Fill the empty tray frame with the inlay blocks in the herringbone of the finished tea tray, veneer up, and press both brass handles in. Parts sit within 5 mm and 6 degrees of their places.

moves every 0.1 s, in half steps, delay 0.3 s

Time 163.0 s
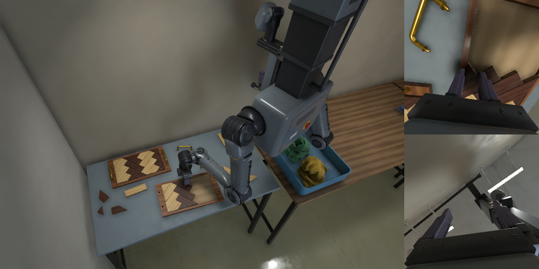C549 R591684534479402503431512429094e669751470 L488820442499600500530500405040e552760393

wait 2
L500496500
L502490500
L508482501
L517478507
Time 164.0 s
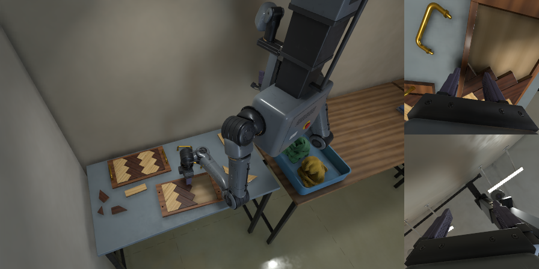C549 R591684534479402503431512429094e669751470 L491816443499600500531500405052e548758387

L597500527502490500500
L600498518502490500500
L604498508500490498500
L603498504500490498500
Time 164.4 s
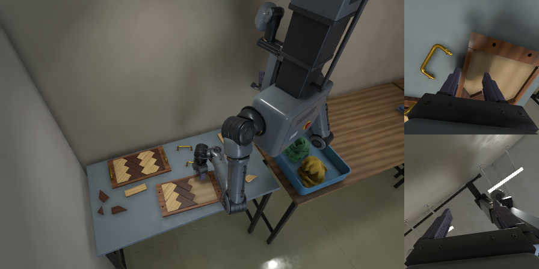C549 R592684534479402503431512429094e669751470 L511816451499600500538500407052e545755378

L599496501502490500500
L600496497502490500500
L600498495500490498500
L600500497500490498500
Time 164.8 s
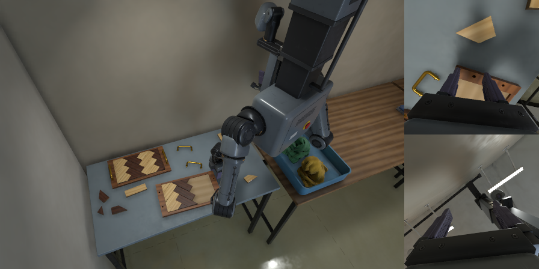C549 R591684534479402503431512429094e669751470 L534816452499600500545500411052e532752373

L597502499500490498500
L595502499500490498500
L595500499500490498500
L589500502500492498500
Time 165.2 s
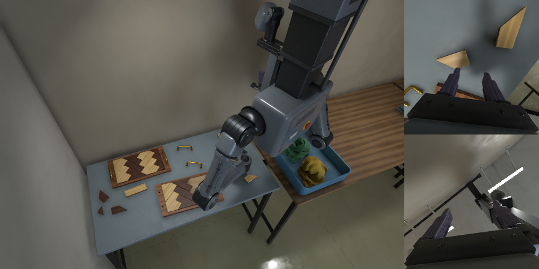C549 R591684534479402504431512429094e669751470 L556816451499600500552501415052e513752382

L571504501
L553510500
L531516499
L512520500
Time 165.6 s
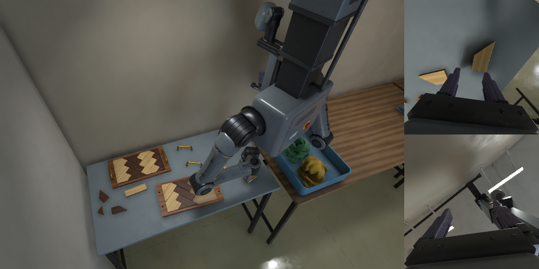C549 R591684534479402503431512429094e669751470 L575817450499600500558501418052e509755401

L502516498
L498510498
hold
hold
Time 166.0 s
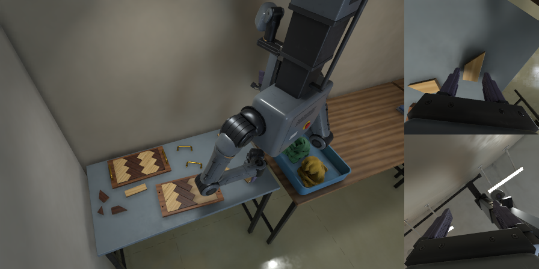C549 R592684534479402503431512429094e669751470 L581821450500600500558500418052e515758402

hold
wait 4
L500504498
L502508498500498500500
L502508498
